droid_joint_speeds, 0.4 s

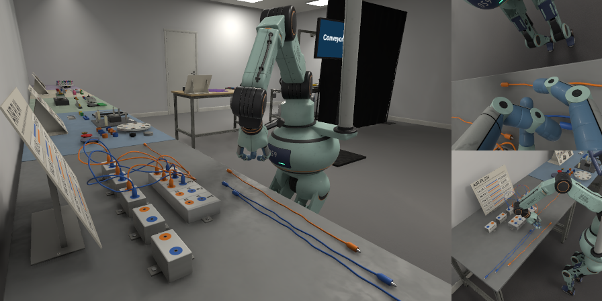R joints -32 45 82 -11 88 -9, 364 195 118, -48 -46 -75, 51 55 -66, 27, tips 0 29 102, 15 9 146, -15 9 146. Torso joints 286. Base. Camera 904 837 390, -53 -80 -30, -83 55 1

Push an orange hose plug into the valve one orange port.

[-0.02, -0.29, 0.95, -0.90, -0.85, -0.44, 0.81, 0.000, 0.000, 0.000, 0.000, 0.000, 0.000, 0.000, 0.000, 0.000, 0.000, 0.000, 0.000, 0.000]
